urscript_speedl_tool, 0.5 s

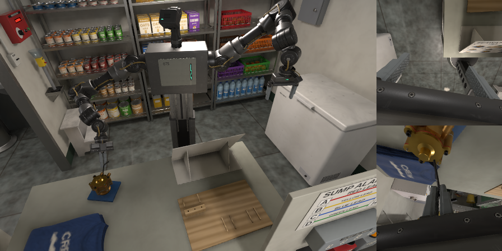R -483 817 691, 9 72 -69, 83 33 45, 5. L 444 541 880, 0 100 0, -100 0 -2, 110. Base. Camera 1023, -2 63 78, 100 4 0

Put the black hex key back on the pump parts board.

speedl(in_tool([0.003, 0.002, 0.004, -0.16, -0.05, -0.69]), a=5) # right
rq_move(255) # right
speedl(in_tool([0.000, 0.000, 0.000, 0.00, 0.00, 0.00]), a=5) # left
rq_move(0) # left
set_base([0.000, 0.000, 0.000])
